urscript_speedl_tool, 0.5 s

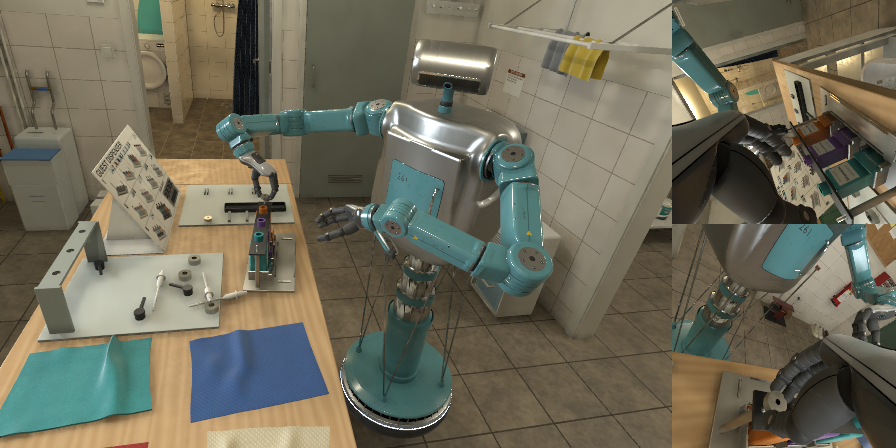R -177 582 1173, 1 100 -3, 90 -2 -44, 19, tips 15 31 124, 24 65 125, 7 64 125. L 8 540 913, -88 47 -3, 5 2 -100, 59, tips 15 -10 125, 24 -84 126, 7 -84 126. Base. Camera 740, 4 49 87, 100 -8 0

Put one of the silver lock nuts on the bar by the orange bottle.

speedl(in_tool([0.000, -0.001, 0.003, 0.00, 0.00, 0.00]), a=5) # right
rq_move(244) # right
set_thumb([0.001, -0.005, 0.001]) # right
set_index([0.000, 0.000, 0.000]) # right
set_middle([-0.001, 0.003, 0.001]) # right
speedl(in_tool([0.000, 0.000, 0.000, 0.00, 0.00, 0.00]), a=5) # left
rq_move(97) # left
set_thumb([0.000, 0.000, 0.000]) # left
set_index([0.000, 0.000, 0.000]) # left
set_middle([0.000, 0.000, 0.000]) # left
set_base([0.000, 0.000, 0.000])
